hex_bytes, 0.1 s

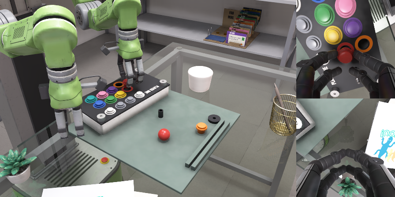R -192 438 530, -3 100 0, 24 1 -97, 0, tips 18 -4 147, 18 6 147, -18 6 146, -18 -5 146. L -68 467 826, 0 100 0, -40 0 91, 27, tips 18 21 147, 18 -22 146, -18 -15 145, -18 14 145. Base. Camera 551, -1 55 84, 100 2 0

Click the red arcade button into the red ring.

800800800800800800FFF8008008008008008008008008008008008007FC7FD804800800800E73800800800800800800800800800800800800800800800
